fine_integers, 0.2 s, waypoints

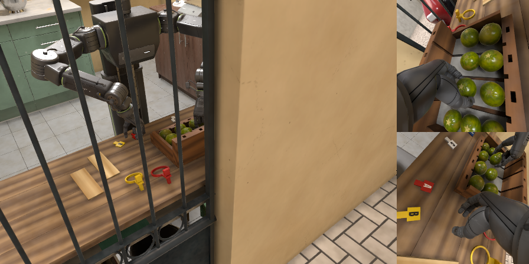R 500 -247 90, -7 -35 -94, 24 91 -35, 30, tips 13 18 105, 20 60 105, 5 61 105, -8 34 55, -18 33 50. L 572 39 72, -9 11 -99, -63 76 14, 26, tips 13 -13 104, 13 -66 105, 5 -37 58, -9 -34 51, -18 -33 46. Base. Camera 1519 -639 841, -67 47 -57, 59 80 -3
49994,-24671,9014,-3831,-30435,5601,3047,1273,1764,10477,1976,6035,10512,534,6106,10521,-804,3374,5518,-1753,3306,4957,57236,3850,7158,10504,-28999,-2060,2557,1282,-1297,10415,1337,-6553,10521,501,-3675,5755,-855,-3350,5145,-1754,-3310,4622,0,0,0

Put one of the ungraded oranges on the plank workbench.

51947,-19540,10095,-5871,-30216,4757,3068,1224,1695,10398,1945,6086,10569,531,6127,10518,-807,3380,5511,-1734,3307,4971,56836,6157,10984,10422,-28821,-2193,1070,1362,-2588,10228,1444,-5303,10335,500,-3669,5619,-862,-3371,5008,-1760,-3306,4550,5,9,0
